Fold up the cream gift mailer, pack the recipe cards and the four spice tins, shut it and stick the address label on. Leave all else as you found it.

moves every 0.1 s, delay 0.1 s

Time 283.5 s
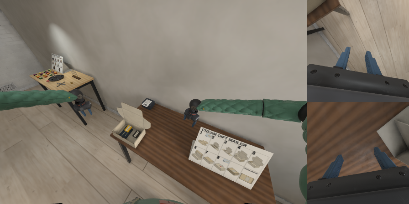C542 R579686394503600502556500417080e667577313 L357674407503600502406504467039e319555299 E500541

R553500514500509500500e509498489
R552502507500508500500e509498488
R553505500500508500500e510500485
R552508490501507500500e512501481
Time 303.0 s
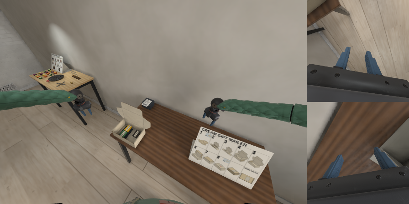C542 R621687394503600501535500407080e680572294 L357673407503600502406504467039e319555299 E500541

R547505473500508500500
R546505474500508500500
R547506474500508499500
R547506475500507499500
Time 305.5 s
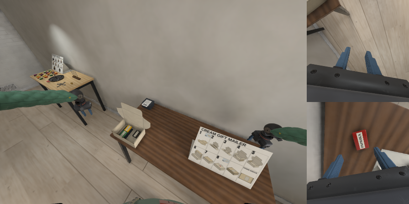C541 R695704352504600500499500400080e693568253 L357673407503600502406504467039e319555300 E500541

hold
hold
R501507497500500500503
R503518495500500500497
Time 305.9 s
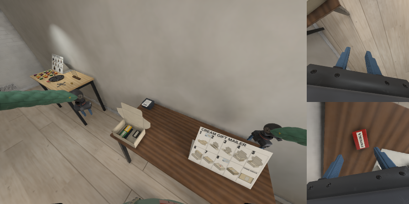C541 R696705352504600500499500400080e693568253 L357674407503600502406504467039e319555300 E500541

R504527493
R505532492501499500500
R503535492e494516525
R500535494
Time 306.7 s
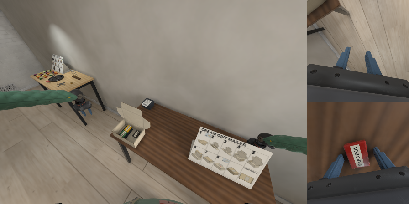C542 R698728348503600500500500400077e689577264 L357673407503600502406504467039e319555300 E500541

hold
hold
R499498499500500500494
hold
hold
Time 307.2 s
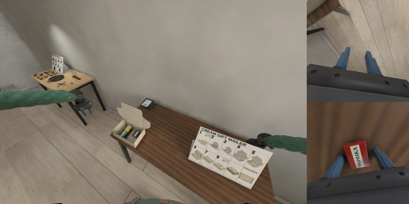C541 R698728348503600500500500400077e689577265 L357673407503600502406504467039e319555300 E500541

R500498499500500500494
hold
R499498499500500500494
hold
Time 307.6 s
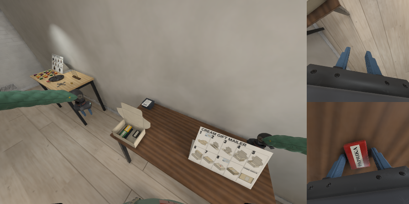C541 R698728348503600500500500400061e689577265 L357673407503600502406504467039e319555300 E500541

R499498499500500499494
hold
R499498499500500500494
hold
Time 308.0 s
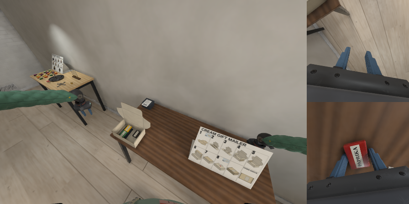C541 R698728348504600500500500400050e689577265 L357673407503600502406504467039e319555300 E500541

R499498499500500500494
hold
hold
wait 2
R499484500
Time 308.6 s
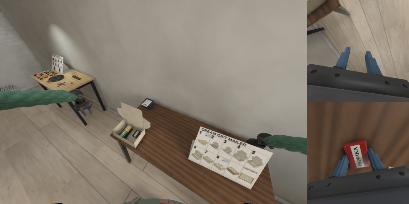C541 R698728348504600499500499400049e689577265 L357673407503600502406504467039e319555300 E500541

R498469501
R494457504
R487452510
R479453518500499500500
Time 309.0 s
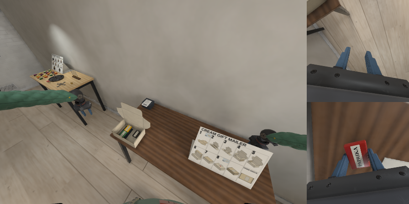C541 R695712351504600500500500400049e692570256 L357673407503600502406504467039e319555300 E500541

R471461523500498500500
R463472526500496500500
R457482527500495500500
R453488527500494500500e494504529
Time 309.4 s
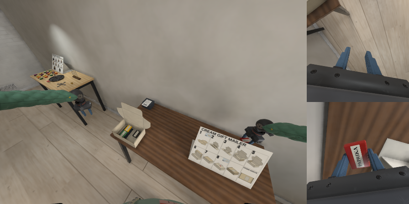C541 R680700362504600500505500400049e692569259 L357673408503600502406504467039e319555301 E500541

R453490526500493500500e493504532
R452490525500493501500
R451491525500493500500
R452491524500493500500
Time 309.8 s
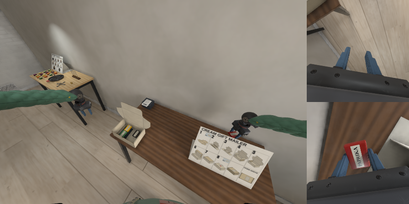C542 R660696373504600500515500401049e689570269 L357673407503600502406504467039e319555299 E500541

R452491524500492500500
R455491524501493500500
R454491525501493500500e485505539
R453492525500493500500e483504542
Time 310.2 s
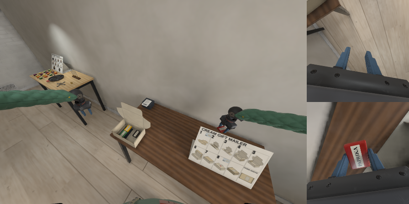C542 R639693384504600501526500403049e685572282 L357673407503600502406504467039e319555300 E500541

R453492525500493500500
R452491526500492501500
R453491525500493500500
R452492524500493500500
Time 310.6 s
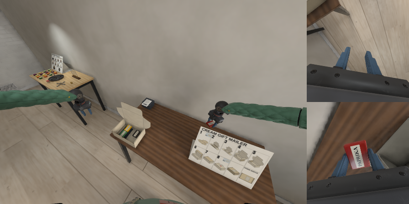C542 R619689395504600501536500407049e678573296 L357672407503600502406504467039e319555299 E500541

R451493521500492500500e474505542
R451495510501492500500e476504536
R450497500501492500500e479505530
R448498490500492500500
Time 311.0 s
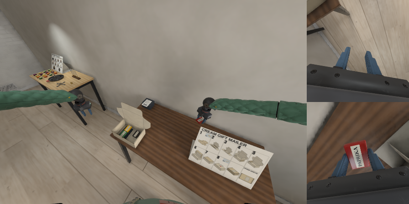C542 R597689400504600502547500412049e670575309 L357673407503600502406504467039e319555299 E500541

R448497485500491500500
R447496483500491501500
R452497484500492501500
R470498489e485503518
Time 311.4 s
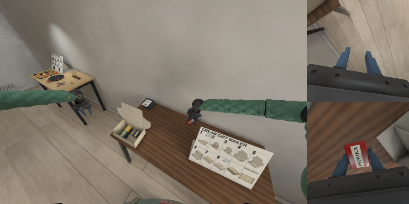C542 R574687393503600503558500419049e665577317 L357673407503600502406504467039e319555299 E500541

R491499495500498500500
hold
hold
R502499499
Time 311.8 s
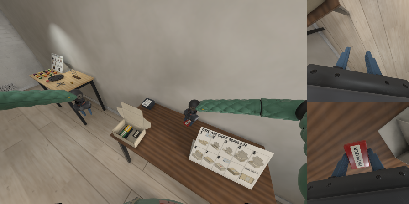C542 R572687392503600502560500420049e664577318 L358673406503600502406504467039e319555299 E500541

hold
R502499499
R503500500
hold
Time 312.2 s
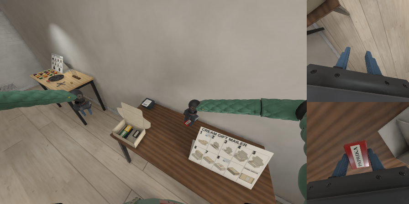C542 R572688392503600502560500420049e664577318 L357673407503600502406504467039e319555299 E500541

R501499499
hold
hold
R480499492500497500500
R459500485500494500500
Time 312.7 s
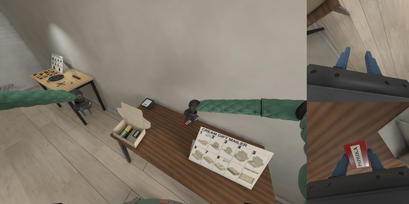C542 R569688391503600502561500421049e662577319 L357673407503600502406504467039e319555299 E500541

R449501480500492500500
R450502478500493500500e473510526
R452503475500494500500e473510525
R454504472500494500500e473511523
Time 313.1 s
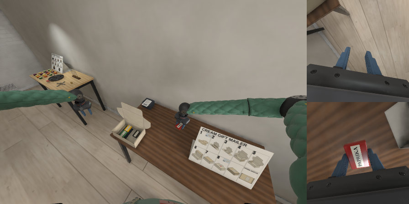C542 R547689382503600503569500428049e653581329 L358673407503600502406504467039e320555299 E500541

R456505471500494501500
R455504472500494501500
R453504472500495500500
R453503472500495500500
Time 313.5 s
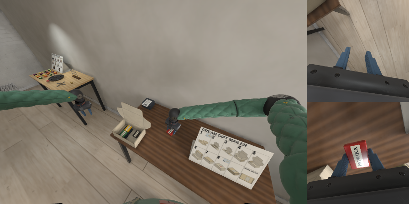C542 R527692370503600503575500434049e642587337 L358673406503600502406504467039e320555299 E500541

R454503472500494500500e463513523
R454503471500494500500e461513523
R454502475500495501500e460514521
R452503477500495501500
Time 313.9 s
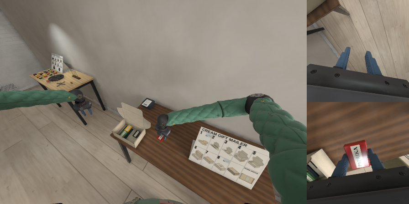C542 R507693359503600503580500440049e628592346 L358673406503600502406504467039e320555299 E500541

R449503485500495500500
R449503496500495500500
R448502508500495501500
R451502516500496501500
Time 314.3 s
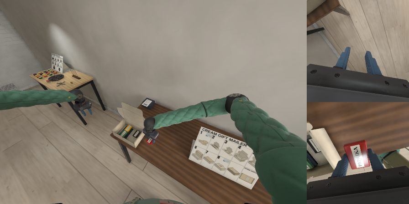C542 R485695356502600503584500446049e607598354 L358673407503600502406504467039e320555299 E500541

R453502519500497500500
R453502520501497500500
R452501521501497501500
R455502519500497501500
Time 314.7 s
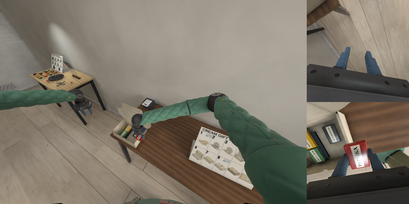C542 R464697365502600503587500450049e587600359 L359673406503600502406504467039e321554298 E500541

R458511517500497500500
R465524513501497500500
R478538507
R491545501
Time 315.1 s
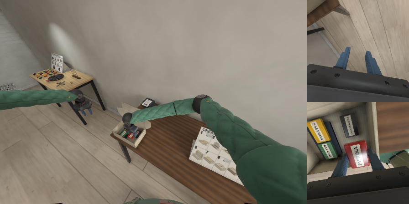C542 R449707371503600503589499454049e571607359 L359673406504600502406504467039e321554298 E500541

R499539499
R501528498
R502512499
hold
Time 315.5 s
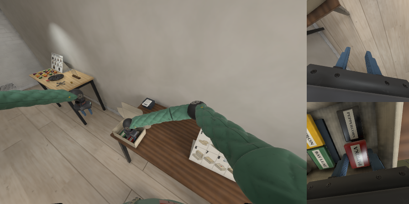C542 R448720371502600503589500454049e567614356 L359673406503600502406504467039e321554298 E500541

hold
hold
hold
R500503499
R500507499
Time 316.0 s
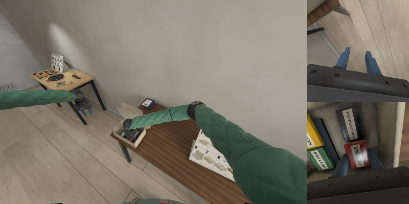C542 R448721371502600503589500453049e567614356 L359673406503600502406504467039e321554299 E500541

R500511499
R501513499
R501511499
R501509499
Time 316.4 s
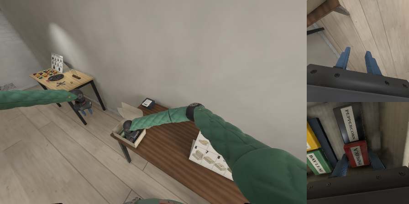C542 R448725372502600504589500453050e565617355 L359673407503600502406504467039e321554299 E500541

R501508499
hold
hold
hold
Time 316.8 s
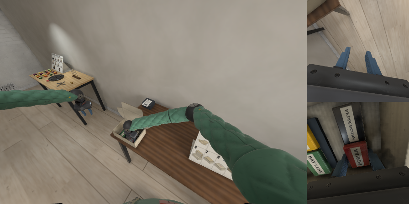C542 R447725372502600503589500453049e564617355 L359673407503600502406504467039e321555300 E500541

R502506499500500500515
hold
hold
R501503498
hold
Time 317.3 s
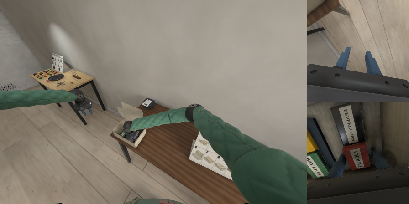C542 R448727372502600503588500453064e565618355 L359673407503600502406504467039e321554299 E500541

hold
R501496498500500500497
R502493498
R502493499
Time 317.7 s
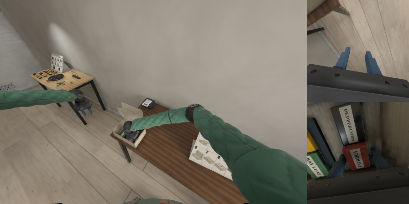C542 R448726371502600503588500453064e565617355 L359673406503600502406504467039e321554298 E500541

R501497499500500500497
hold
R501498499500500500497
R501498499
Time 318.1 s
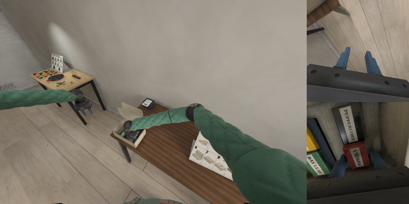C542 R448725371502600503588500453055e565617355 L359673406503600502406504467039e321554299 E500541

R501498499500500500497
hold
R501499499501500500497
hold
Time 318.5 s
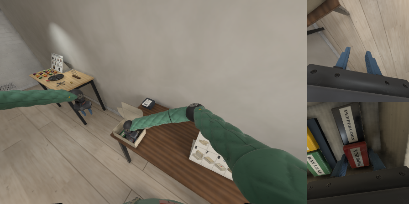C542 R448725371502600503588499453050e565617355 L359673406503600502406504467039e321554299 E500541

R501499499500500500497
hold
hold
R500499497
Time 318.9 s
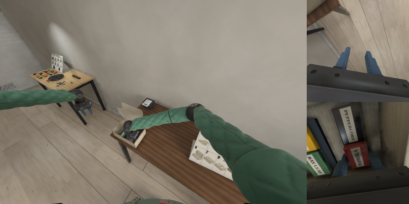C542 R448725371502600503588499453049e565617355 L359673406503600502406504467039e321554299 E500541

R499499496
R499501496
R500503498
R501504499
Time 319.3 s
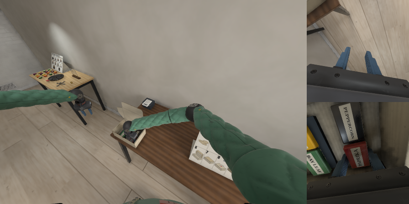C542 R447726370502600503588500453050e565617355 L359673406503600502406504467039e321554299 E500541

R501503499500500500496
R501502499500500500508
hold
R501500499
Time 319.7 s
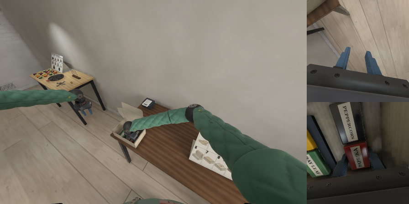C542 R447727370502600503588500453050e564618354 L359673406503600502406504467039e321554299 E500541

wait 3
R502499500
R502498502
R504498504
R504498505
R503498503
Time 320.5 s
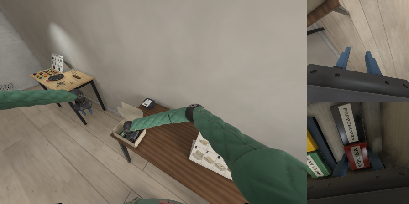C542 R448727372502600503588499453050e565617355 L359673406503600502406504467039e321554299 E500541

hold
hold
hold
hold
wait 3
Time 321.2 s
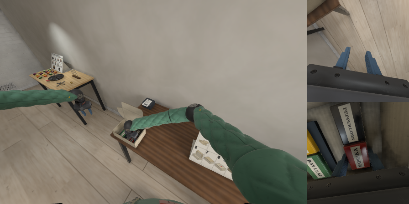C542 R449727372502600503588499453050e565617355 L359673406503600502406504467039e321554299 E500541

R501498498500500501515
hold
R501498499
hold
hold
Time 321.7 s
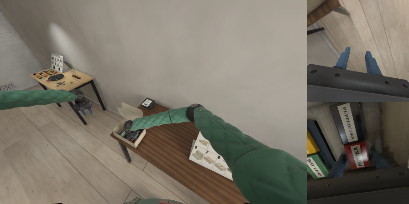C542 R448727372502600503588500453065e566617355 L359673406503600502406504467039e321554299 E500541

hold
R501486499 L506497501500498500500
R501472498501500500495 L511495503499496499503e507508514
R504460499 L515493505498495499500e509508517
R507454499500500500488 L516492507498493499500
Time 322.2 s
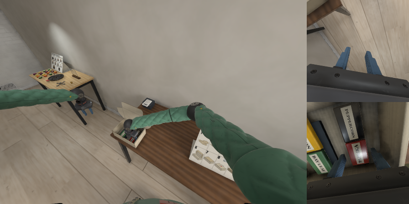C542 R449719372502600504588500453064e569612357 L362672408504600501407504463039e322556300 E500541

R511451498500498500500 L517491508498493499495
R514452496500495500495 L518491508498493499494
R516457496500490500500 L519491508498492499500
R517465496501485500497 L518492508498492498494
